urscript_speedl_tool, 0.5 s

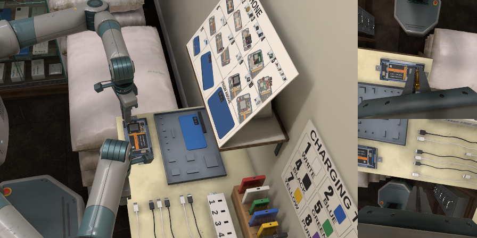R -121 1107 547, 0 100 0, 21 0 -98, 8. L -142 1157 905, 0 100 0, -47 0 88, 10. Base. Camera 1219, 4 79 62, 100 -5 0

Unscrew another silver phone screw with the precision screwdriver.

speedl(in_tool([0.000, 0.000, 0.000, 0.00, 0.00, 0.00]), a=5) # right
rq_move(238) # right
speedl(in_tool([-0.001, 0.003, 0.000, 0.00, 0.01, 2.09]), a=5) # left
rq_move(255) # left
set_base([0.000, 0.000, 0.000])
